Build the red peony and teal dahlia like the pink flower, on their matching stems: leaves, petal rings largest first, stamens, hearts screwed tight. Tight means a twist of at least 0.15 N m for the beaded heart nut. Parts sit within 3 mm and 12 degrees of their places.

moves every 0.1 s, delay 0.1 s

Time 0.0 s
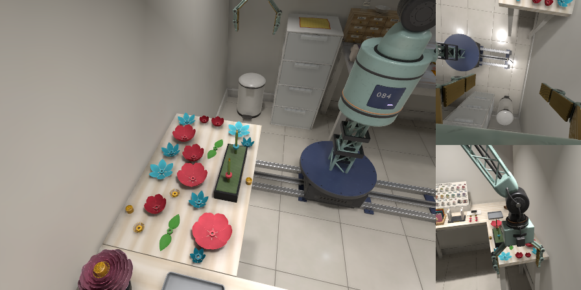C545 R549626584500600501403500523176e618448559

hold
R501500497
R501499492500500500492
R503498482500499500500
R504497471500498500484
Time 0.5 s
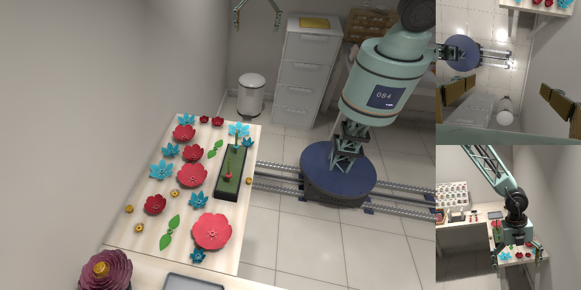C545 R550626580500600501403500522176e618447556

R506497462500498500500
R507497456500498500475
R507496454499497500500
R509496453499497499483
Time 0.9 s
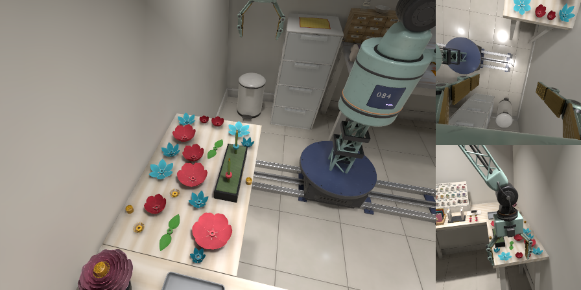C545 R553624562500600502402499519151e621444545

R509496453499498499500
R508496452498498500491
R508497451498497500500
R508498451498497499491
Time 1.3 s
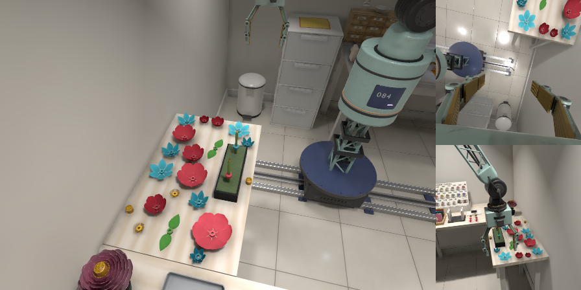C545 R557623541499600503401499515135e624441534

R508497450498497499500
R508496452498497499491
R508496452
R507497452497498500492
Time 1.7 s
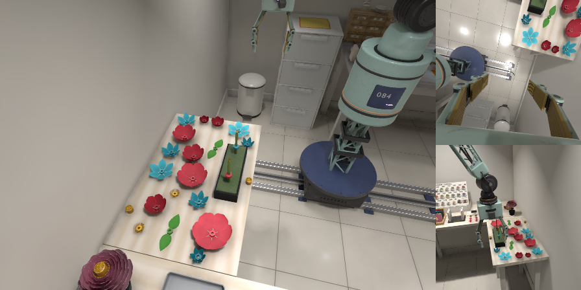C545 R561621520500600503401499512118e628439522

R507496454497497500500
R507494455498497499491
R506494453498497499500
R506495452497497499491
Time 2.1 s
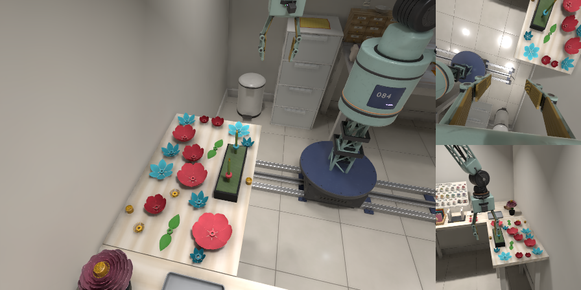C545 R564619499500600503400499508102e631438511

R507496452497497499500
R508497452498497500492
R508497451498498500500
R507497451498498499491
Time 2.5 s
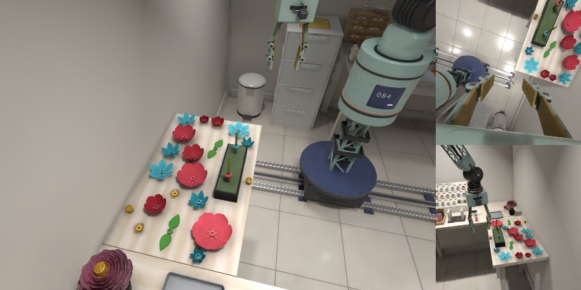C545 R568617478499600503400499504086e634438501

R507497452497497499500
R508496451497497499491
R510495451
R509496451498498500492
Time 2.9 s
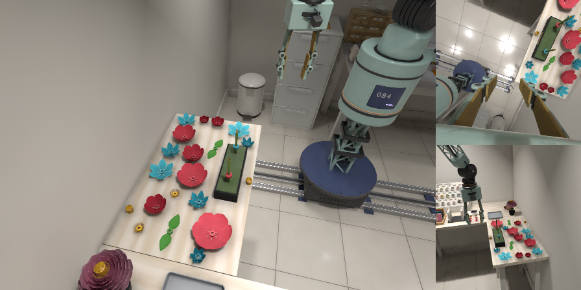C545 R571616457500600503400500500069e637439491

R509496452498497499500
R509496453498497499493
R507498455497497499500
R507499459
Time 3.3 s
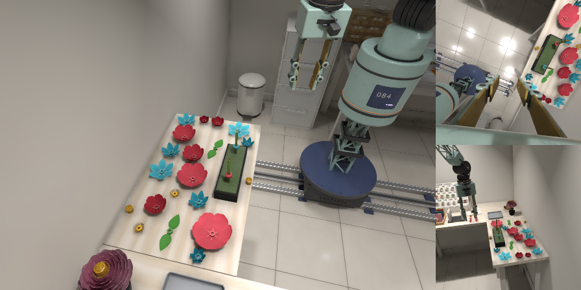C545 R576614437500600503400500496054e639441481

R505499469498499499500
R503499480498499500500
R501500490
R500499497498500500503
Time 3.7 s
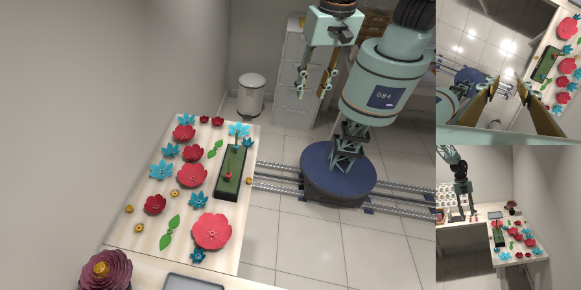C545 R577614428499600502400500495054e640442476

R499500499499500499503
R500500500499500499503
R500500500499500500495
hold
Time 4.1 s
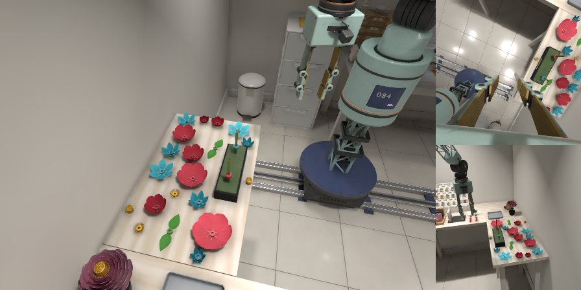C545 R577614427500600501400500495057e640442476

hold
hold
B500499500
B500494500
B500485500
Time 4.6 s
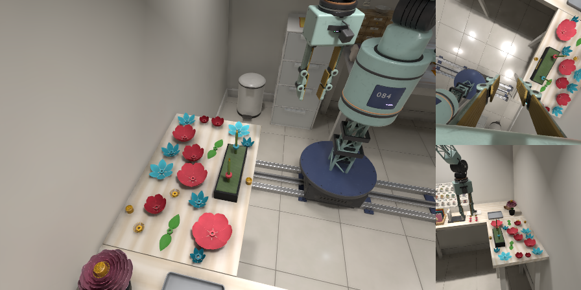C545 R577614427500600501400500495052e639442477

B500474500
B500463500
B500455500
B501449500
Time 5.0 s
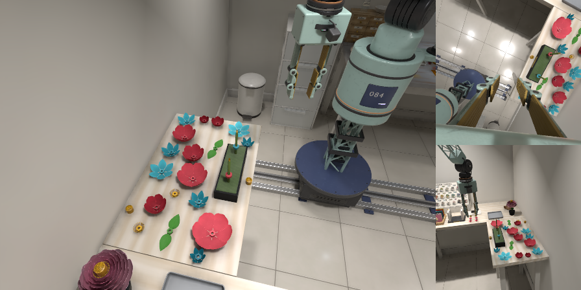C545 R565614430499600501400499495052e625442480

B501444500
B500439500
B500437500
B500438500
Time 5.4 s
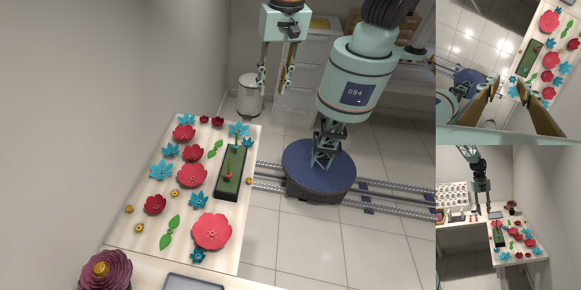C545 R540614436500600501400500495052e599442486

B500440500
B501443500
B501448500
B500455500
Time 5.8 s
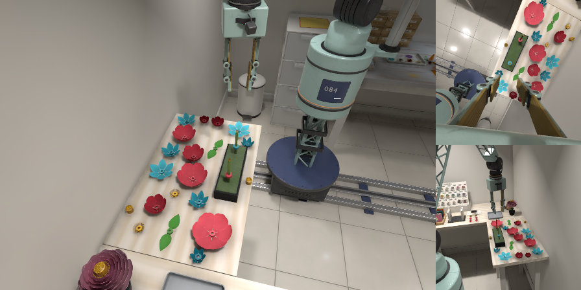C545 R515614441500600500400500495052e575442491

B500463500
B500472500
B500482500
B500492500
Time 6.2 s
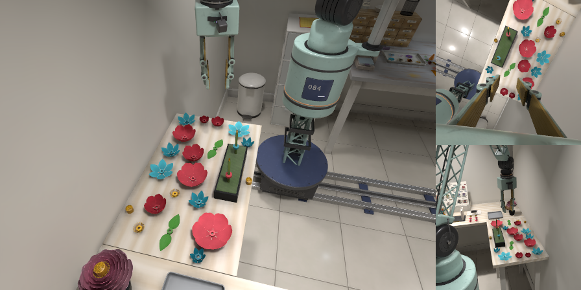C545 R500614445500600500400500495052e562442494

hold
hold
hold
hold
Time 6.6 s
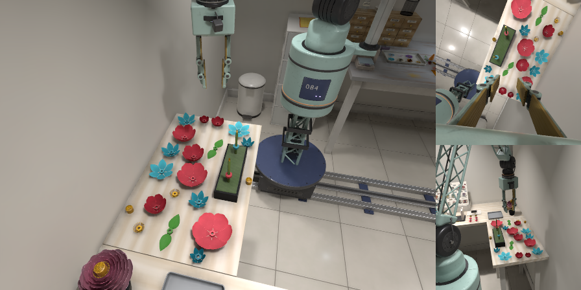C545 R499614445500600501400500495052e562442494

hold
R500501500
R500505500e500505500
R500510500e500510500
R500515500e500516500
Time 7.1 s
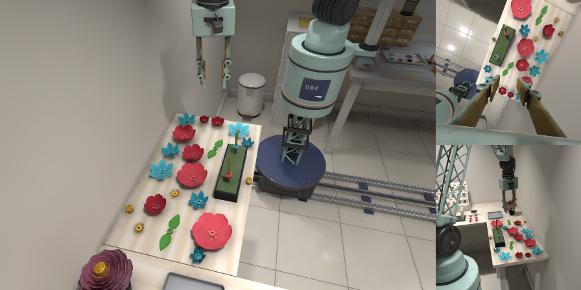C545 R499616445500600501400500495052e562444494

R500520500e500519500
R500525500e498522499
R500525500e498522498
R500522500e499521500
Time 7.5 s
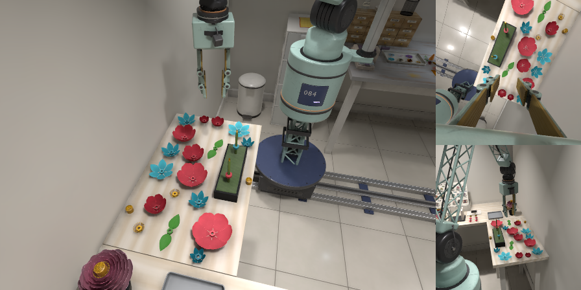C545 R499626445500600501400500495052e561454493

R500519500e501520501
R500519500e501520501
R500521500e500520500
R500522500e499521500
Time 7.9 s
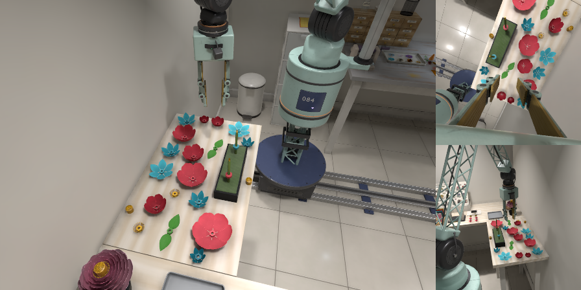C545 R499635445500600501400500495052e561462493

R500522500e500521500
R500519500e501520501
R500519500e501520501
R500520500e500520500
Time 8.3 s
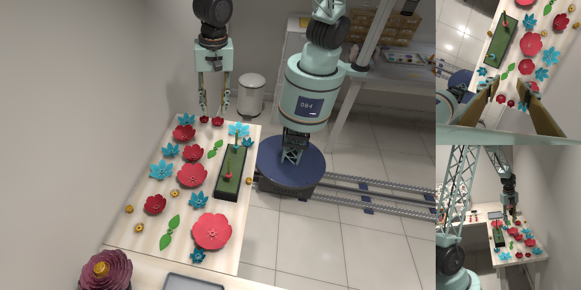C545 R499644445500600501400500495052e561472493

R500521500e500520500
R500520500e500520500
R500520500e500520500
R500519500e500520500
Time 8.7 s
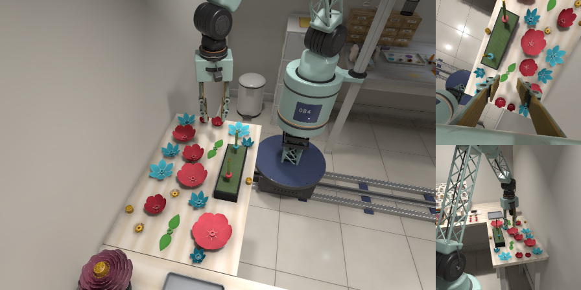C545 R499653445500600501400500495052e561480493

R500520500e501520500
R500520500e501520501
R500518500e502520501
R500513500e504517503
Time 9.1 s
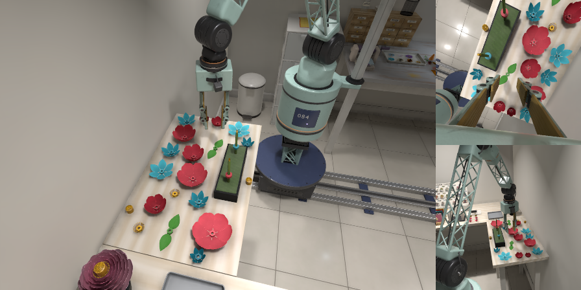C545 R499662445500600501400500495052e561489494

R500508500
hold
hold
hold
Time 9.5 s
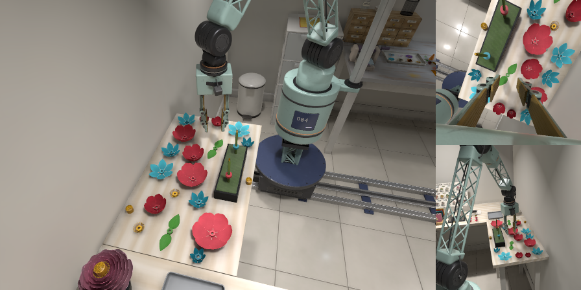C545 R499663445500600501400500495052e562492494

hold
hold
R501502501500500500495
R501504502500500500482
R500508503
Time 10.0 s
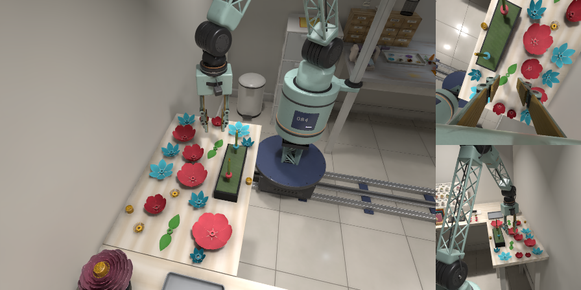C545 R499664445500600501400500495048e561492494

R500513504500500500487
R500518504
R500520503
R500522502
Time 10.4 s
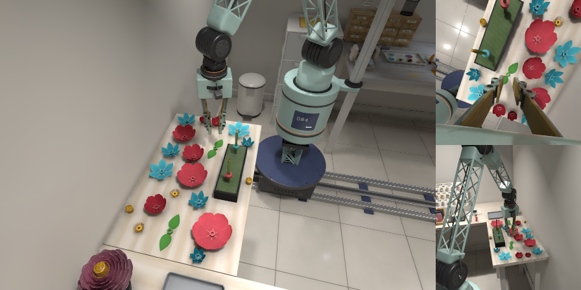C545 R499670447500600501400500495029e557495491

R501524501
R501525500
R500525499
R500525499
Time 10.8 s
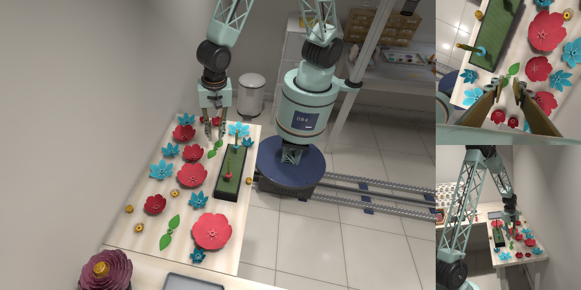C545 R500681447500600501400500495029e551500487

R500524500
R500521500
R501517501
R501511501
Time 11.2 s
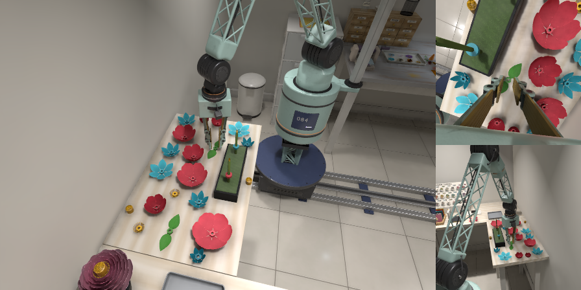C545 R500691447500600501400500495029e546505482

R500506501
hold
R500502500
hold
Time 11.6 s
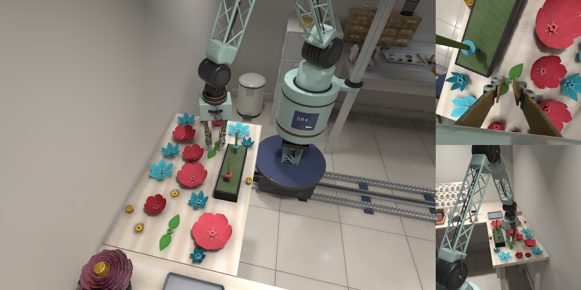C545 R500693447500600500400500495029e545505482

hold
R499502500500500500490
R499502500500500500490
R500502500500500500490
R500501500500500500492
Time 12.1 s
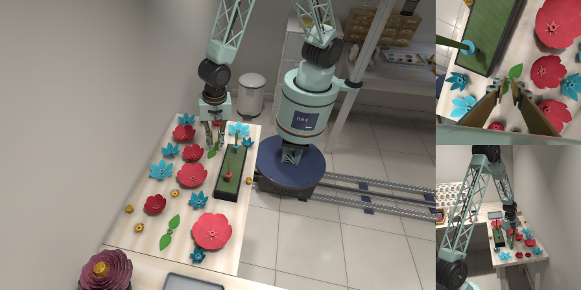C545 R500693447500600500400500495018e545506482

hold
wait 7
R500497499
R501491499
R501481500
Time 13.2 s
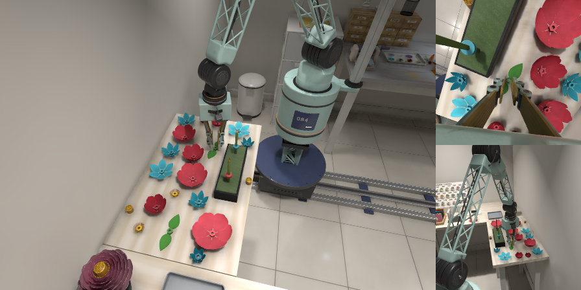C545 R500692447500600500400500495017e546505483

R500472501
R500464501
R499459500
R499456500
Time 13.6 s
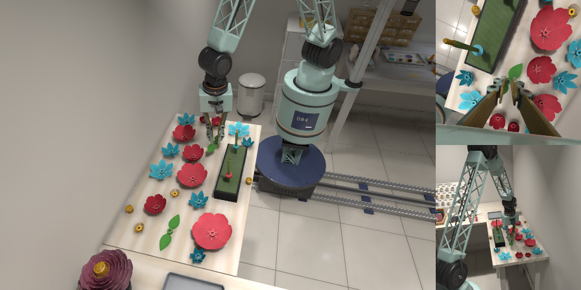C545 R500679447499600500400499495017e555496490

R499456499
R502456497501499499500
R507458494501497499500
R512464489501496499500
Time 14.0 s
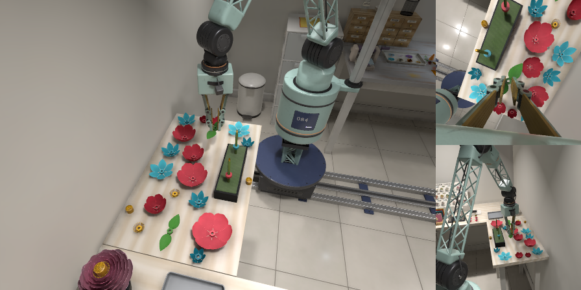C545 R500660446499600500400499494017e566488497

R517472485501494499500
R520482482500493499500
R523490480500492499500
R523496479500492499500
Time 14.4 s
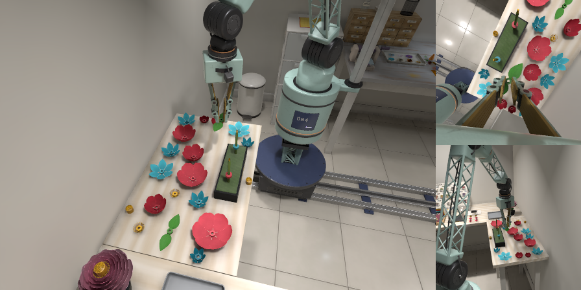C545 R508649440499600501401499485017e575485498

R523499479500492499500
R520501481499492499500
R518501485499494499500
R512500490499496499500
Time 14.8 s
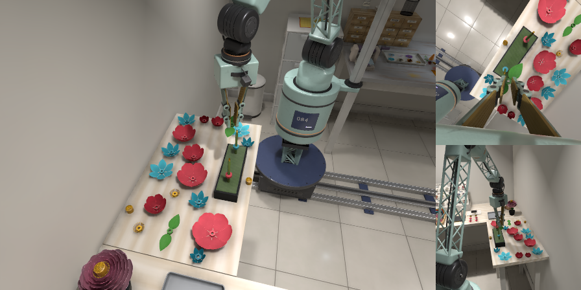C545 R517648431499600502404499473017e579485494

R507499494
R503500498499499499500
hold
hold
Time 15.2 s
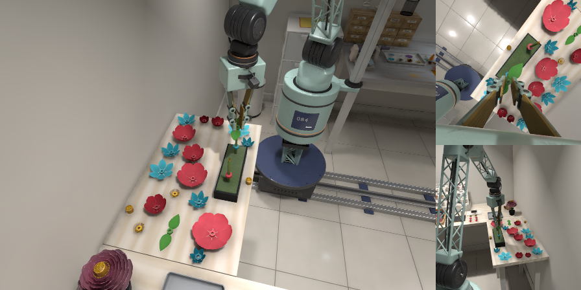C545 R520648429499600501405499470017e580485494

hold
hold
R499501501
R499503501
R500505500
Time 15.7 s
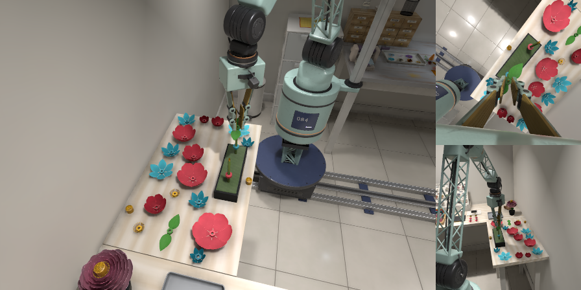C545 R520648430499600501405500470017e579485494

R500505499
R500506500
R500506501
R500506501
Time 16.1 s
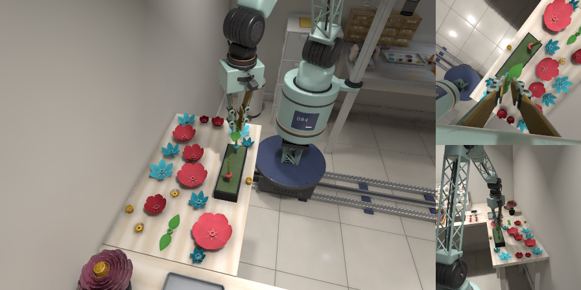C545 R520651429500600501405500470017e578486493

R500506500
R500506500
R500505500
R500504500
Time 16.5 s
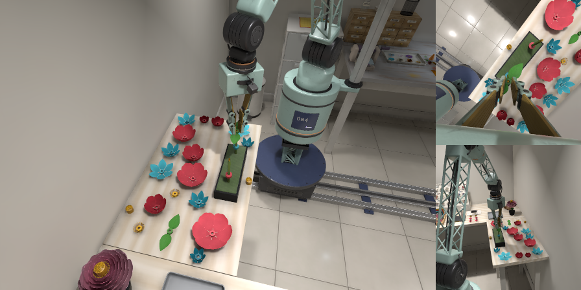C545 R520653430500600501405500470017e577486492

R500504500
hold
R499503500
hold
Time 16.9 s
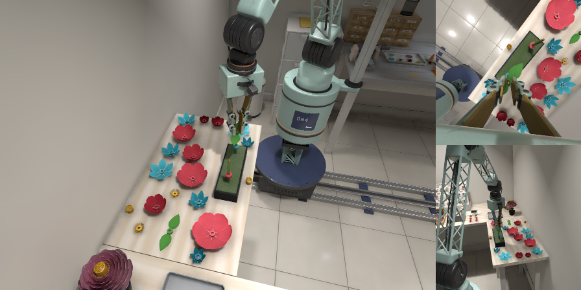C545 R520655429499600501405500470017e577487491

hold
hold
R499502500
R499504500
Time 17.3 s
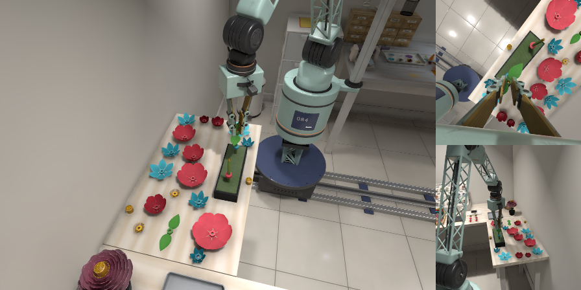C545 R520655429500600501405500470017e576487491

R499507500
R499510501
R500513500
R500514500
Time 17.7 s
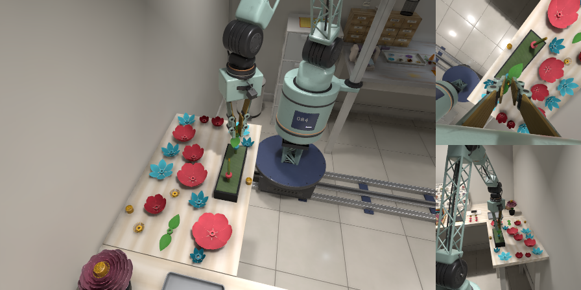C545 R520659429500600500405500470017e574488489

R499514500
R499515500
R499515500
R498515500
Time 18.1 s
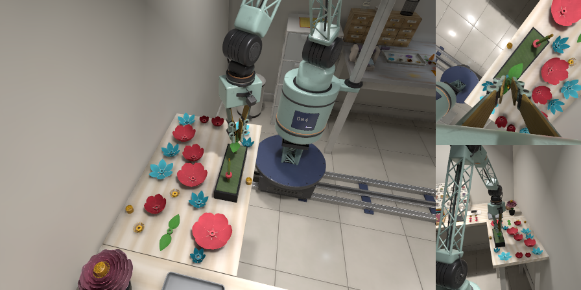C545 R520665429500600500405500470017e571491486

R499513500
R498512500
R498508500
R498506500
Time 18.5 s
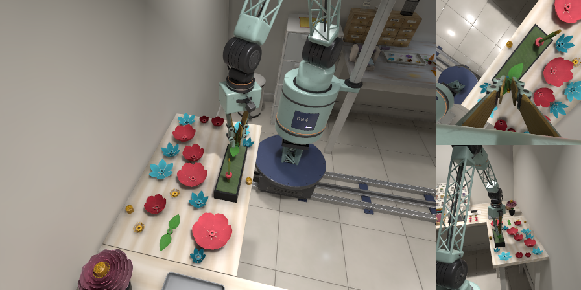C545 R520670429500600501405500470017e569493483

hold
hold
hold
R499500500500500500514
hold
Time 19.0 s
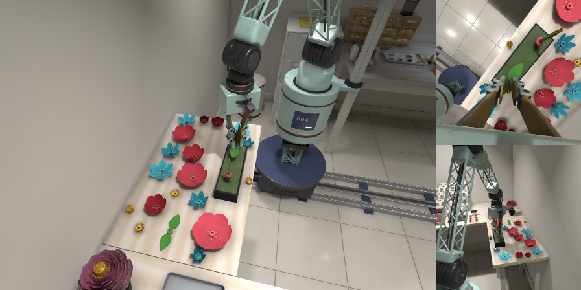C545 R520671429500600501405500470017e569493483

R499500500500500500512
hold
R500499500
R500497500
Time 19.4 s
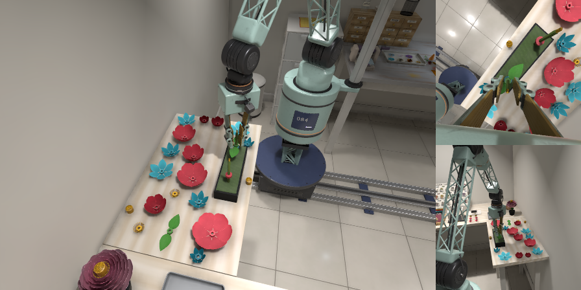C545 R520671430500600501405500470030e569493483

R500490500
R501481499
R501471500
R501463500
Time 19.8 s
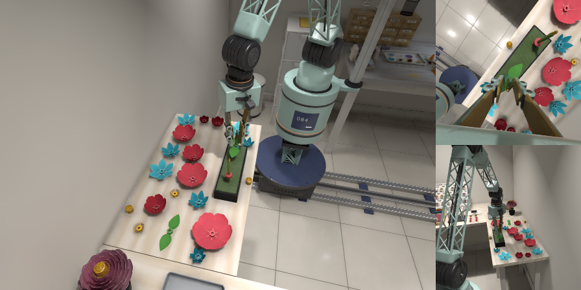C545 R520664429500600500405500470030e573490487

R499461499
R497467496
R492478489
R486488479501501500500
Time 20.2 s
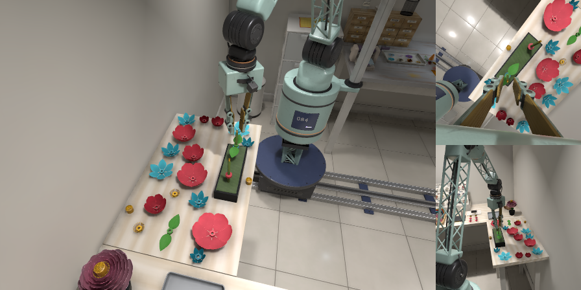C545 R519649428500600500405500470030e578486493

R479496471
R473501465500501500500
R469502462500502500500
R469502461499502500500
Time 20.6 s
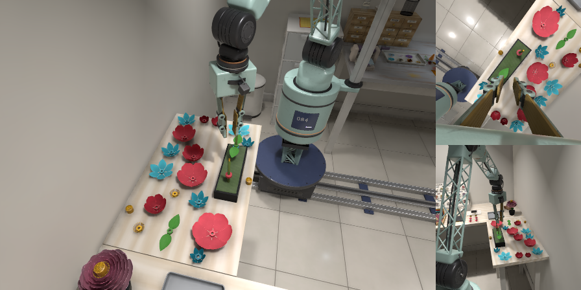C545 R509647415500600501404500472030e571492483

R471501461499502500500
R472501462
R472501461499502501500
R471500461
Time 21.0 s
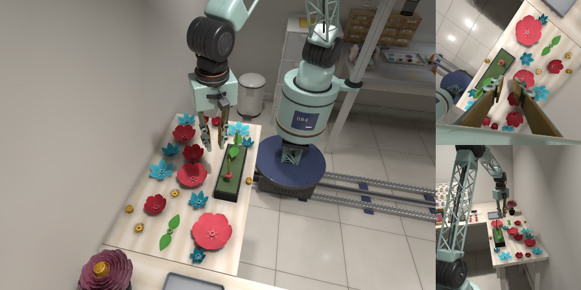C545 R497647398501600502403502474030e561502471

R471501460498502502500
R470502460
R471503460498501501500
R471505461498502501500
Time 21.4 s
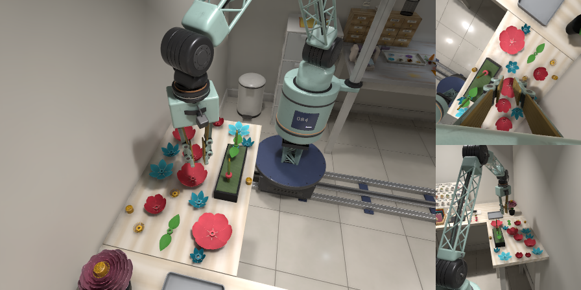C545 R485646381501600502403501477030e552515459

R471510460
R470516459498501502500
R470525460498502502500
R473532463
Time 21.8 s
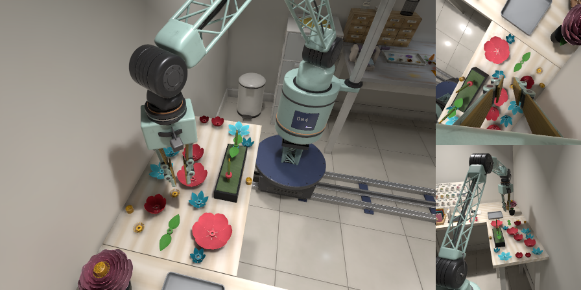C545 R472651364501600502402502479030e542533446

R477536469498501501500
R483539477
R489541487498501502500
R495541494
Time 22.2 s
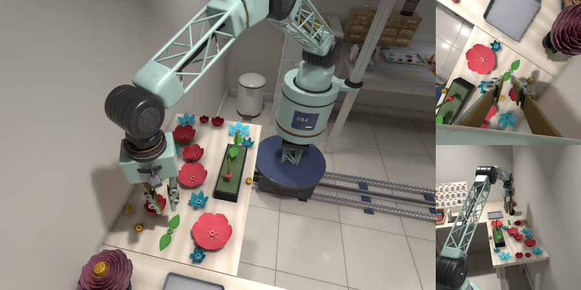C545 R463666352502600502402502481030e535551437

R499540498
R500540499
R500537500
R500532500
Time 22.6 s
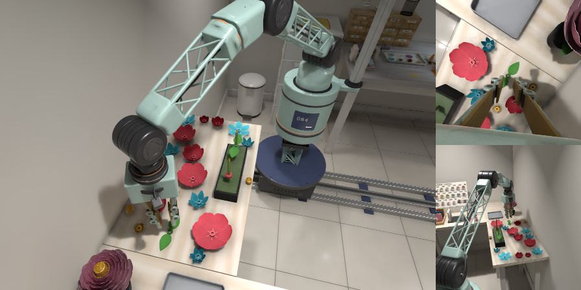C545 R463683351501600502402501481030e533557434

R500524501
R500517500
R500508500
hold
